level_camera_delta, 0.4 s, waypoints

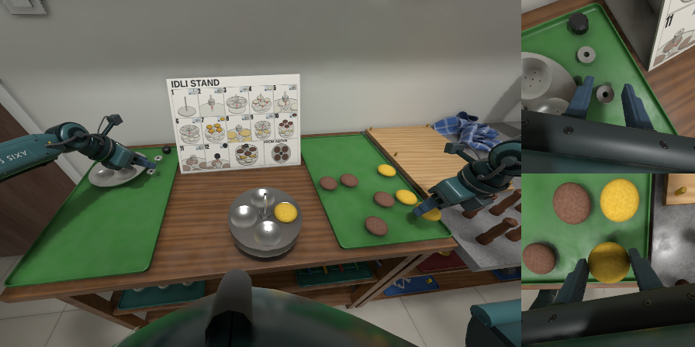R 425 412 305, -6 98 20, 96 0 28, 55. L -366 419 491, 34 79 51, 83 0 -56, 39. Base. Camera 479, 0 69 72, 100 0 0

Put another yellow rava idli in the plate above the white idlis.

R351473476500500500498 L500500500 B500500500
